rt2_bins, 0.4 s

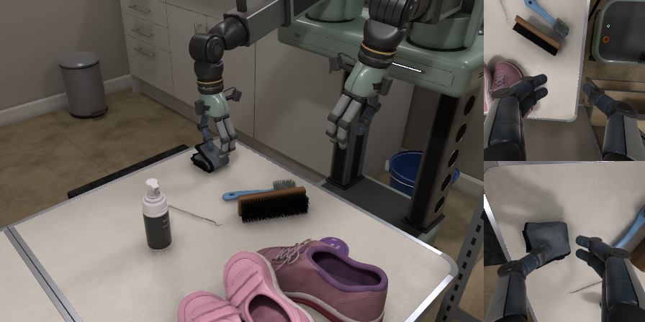R 581 -72 59, 0 10 -99, 1 99 10, 35, tips 0 -27 145, 12 25 146, -12 25 146. L 510 248 204, 5 -14 -99, -100 0 -5, 53, tips 0 36 146, 12 -34 147, -12 -34 147. Camera 1168 659 615, -57 -62 -54, -74 68 0

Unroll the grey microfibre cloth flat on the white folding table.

0 128 114 141 117 127 81 185 128 128 128 128 128 128 128 128 128 128 128 128 128 128 128 149 128 128 128 128 128 128 128 128 128
